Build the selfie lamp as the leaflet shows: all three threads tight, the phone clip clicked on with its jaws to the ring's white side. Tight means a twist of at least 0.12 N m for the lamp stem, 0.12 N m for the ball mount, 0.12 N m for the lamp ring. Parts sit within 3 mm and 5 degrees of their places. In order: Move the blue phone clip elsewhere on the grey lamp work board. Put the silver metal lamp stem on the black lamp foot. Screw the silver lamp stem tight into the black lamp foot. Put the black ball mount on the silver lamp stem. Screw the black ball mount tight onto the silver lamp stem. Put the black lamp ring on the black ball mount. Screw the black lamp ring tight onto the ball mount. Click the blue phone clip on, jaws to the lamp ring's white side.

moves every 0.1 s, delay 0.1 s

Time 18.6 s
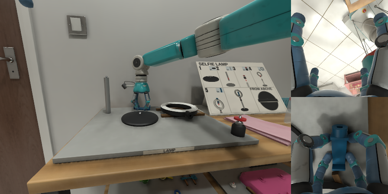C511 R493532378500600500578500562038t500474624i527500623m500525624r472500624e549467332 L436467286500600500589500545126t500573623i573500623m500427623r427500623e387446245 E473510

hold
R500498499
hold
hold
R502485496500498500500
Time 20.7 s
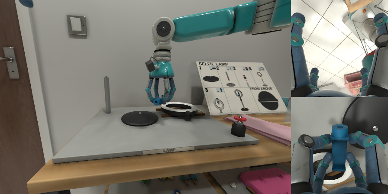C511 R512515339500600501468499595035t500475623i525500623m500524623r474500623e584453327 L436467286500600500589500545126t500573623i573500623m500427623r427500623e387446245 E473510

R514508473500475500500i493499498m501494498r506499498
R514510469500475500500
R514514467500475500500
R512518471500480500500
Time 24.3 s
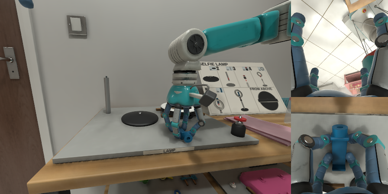C511 R523532317500600500419500559035t500475623i525500623m500524623r474500623e592459325 L436467286500600500589500545126t500573623i573500623m500427623r427500623e387446245 E473510

Rt500501500i499500500m500499500r501500500
Rt500499500i501500500m500501500r499500500
Rt500497500i503500500m500503500r497500500
Rt500496500i504500500m500504500r496500500
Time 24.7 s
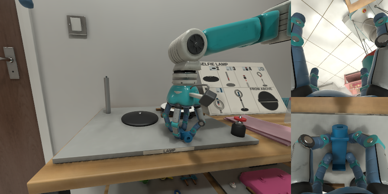C511 R523532317500600500419500559037t500475624i526500623m500525623r473500623e592459325 L436467286500600500589500545126t500573623i573500623m500427623r427500623e387446245 E473510

Rt500493500i507500500m500507500r493500500
Rr495500500
Ri503500500r498500500
hold
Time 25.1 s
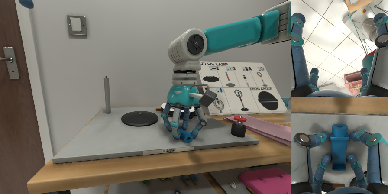C511 R523532317500600500419500559050t500468624i532500623m500531623r467500623e592459325 L436467286500600500589500545126t500573623i573500623m500427623r427500623e387446245 E473510

hold
hold
hold
R501493500
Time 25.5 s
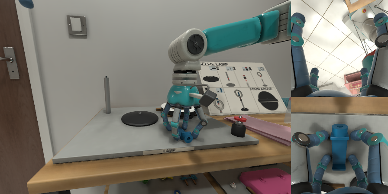C511 R523532317500600500419500559053t500467624i533500623m500533623r467500623e592459325 L436467286500600500589500545126t500573623i573500623m500427623r427500623e387446245 E473510

R501481501
R501469501
R500462500e505482493
R500462500e504482493
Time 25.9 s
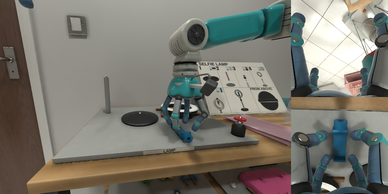C511 R523525317500600500419500559053t500467624i533500623m500533623r467500623e594456324 L436467286500600500589500545126t500573623i573500623m500427623r427500623e387446245 E473510

R500465499e503483493
R501474499
R501487499
hold
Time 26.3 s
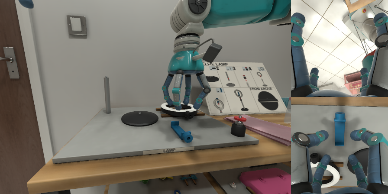C511 R523511317500600500419500559053t500467624i533500623m500533623r467500623e595449321 L436467286500600500589500545126t500573623i573500623m500427623r427500623e387446245 E473510

R500498499
hold
B501500497
B503500486
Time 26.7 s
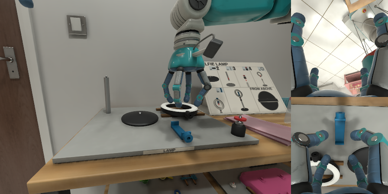C511 R523510317500600500419500559053t500467624i533500623m500533623r467500623e595448321 L436467286500600500589500545126t500573623i573500623m500427623r427500623e387446245 E473510

B506500469
B509499452
R502499500 L502499501 B511497442
B512496436
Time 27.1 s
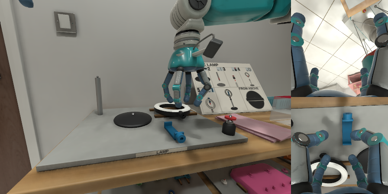C511 R523510317500600500419500559053t500467624i533500623m500533623r467500623e595448321 L436467286500600500589500545126t500573623i573500623m500427623r427500623e387446245 E473510

R501499500 B513493438
B513490447
B511488461
B508486476
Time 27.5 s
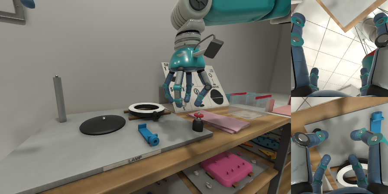C511 R524511317500600500419500559053t500467624i533500623m500533623r467500623e595449321 L437467287500600500589500545126t500573623i573500623m500427623r427500623e387446246 E473510

B504485490
R499498498 L500497497
R499498498
hold
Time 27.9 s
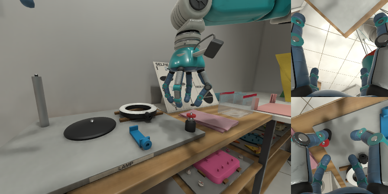C511 R523511317500600500419500559053t500467624i533500623m500533623r467500623e595448321 L436466287500600500589500545126t500573623i573500623m500427623r427500623e387446245 E473510

hold
hold
hold
R500498499 L500498499 B500500500
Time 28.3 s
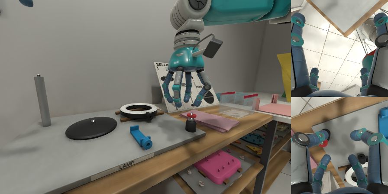C511 R523510317500600500419500559053t500467624i533500623m500533623r467500623e595448321 L436466286500600500589500545126t500573623i573500623m500427623r427500623e387446245 E473510

R501494499e501501501 L501493499e500496500
R501488499e501499501 L501487498e501490499
R500482499e501493501 L501482498e501484497
R500477499e501490500 L500478498e502480497
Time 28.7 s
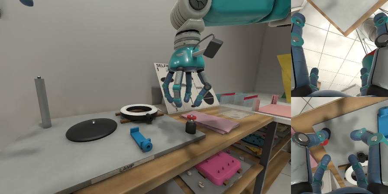C511 R523510317500600500419500559053t500467624i533500623m500533623r467500623e595450321 L436466286500600500589500545126t500573623i573500623m500427623r427500623e387446245 E473510

R500474499e501488500 L500473499e504478498
R501477499e501488500 L501476499e503480498
R501479499e500486500 L501479499501500500500e502481498
R500479499e500485500 L500480500e501481498
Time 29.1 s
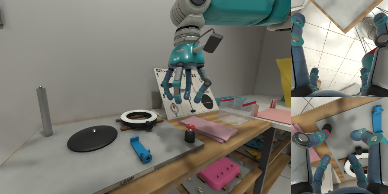C511 R523508317500600500419500559053t500467624i533500623m500533623r467500623e595453321 L436464286500600500589500545126t500573623i573500623m500427623r427500623e388445244 E473510

R500478499e500484500 L501478500e502479498
R500478499e500484499 L501477499e502478498
R500479499e500485499 L500479499e501480498
R500479500e500485500 L500480499e501481499
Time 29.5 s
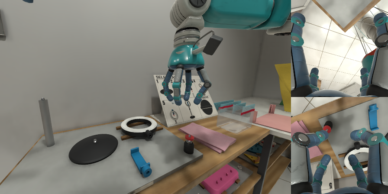C511 R523509317500600500419500559053t500467624i533500623m500533623r467500623e595456321 L436465287500600500589500545126t500573623i573500623m500427623r427500623e389445243 E473510

R501479500e501484500 L501479499e501480499
R501476499e500482499 L501476499e502478499
R500477499e500483500 L500477499e502479499
R500479499e500485500 L500479499e501480499
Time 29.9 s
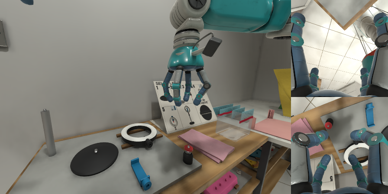C511 R523509318500600500419500559053t500467624i533500623m500533623r467500623e595458321 L436465287500600500589500545126t500573623i573500623m500427623r427500623e389446243 E473510

R500478500e500484500 L500478500e501479499
R501477499e500483500 L500477500e501478499
R501476499e500483500 L500476499e502478499
R500478499e500485500 L500478499e501480499
